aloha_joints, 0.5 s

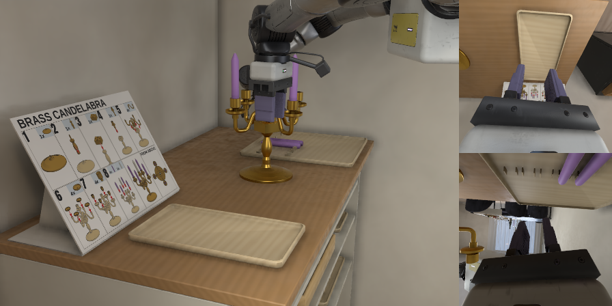R joints 68 67 -106 79 115 -94 13, 338 -484 997, -68 31 -67, -22 -95 -21, 27. L joints 94 54 -110 128 81 -76 -132, 400 227 1132, 1 0 -100, 44 90 0, 38. Torso joints 524. Base. Camera 431 1236 1321, 5 -96 -26, -100 -5 1
[1.642, 0.946, -1.912, 2.231, 1.416, -1.318, -2.296, 0.41, 1.194, 1.175, -1.857, 1.382, 2.011, -1.632, 0.223, 0.28, 0.524, 0.000, 0.000, 0.000]

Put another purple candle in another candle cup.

[1.643, 0.946, -1.912, 2.230, 1.418, -1.318, -2.297, 0.41, 1.086, 1.057, -1.945, 1.106, 2.006, -1.591, 0.239, 0.28, 0.524, 0.000, 0.000, 0.000]
